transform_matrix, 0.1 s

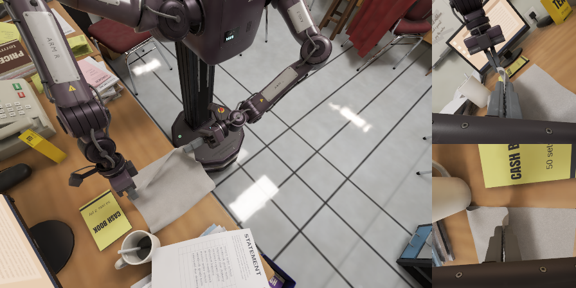R 318 -565 82, 37 -5 -93, -93 4 -37, 2. L 297 -349 99, -9 -100 -2, -66 7 -75, 2. Camera 577 -499 712, -33 34 -88, 64 77 6
right matrix: -0.050 -0.929 0.367 0.318 -0.998 0.035 -0.048 -0.565 0.032 -0.368 -0.929 0.082; gripper: 0.002
left matrix: -0.747 -0.659 -0.087 0.297 0.050 0.075 -0.996 -0.349 0.663 -0.748 -0.023 0.099; gripper: 0.002

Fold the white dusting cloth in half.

right matrix: -0.042 -0.920 0.390 0.296 -0.999 0.031 -0.034 -0.566 0.019 -0.391 -0.920 0.059; gripper: 0.004
left matrix: -0.819 -0.559 -0.128 0.270 0.094 0.089 -0.992 -0.348 0.566 -0.824 -0.020 0.073; gripper: 0.001
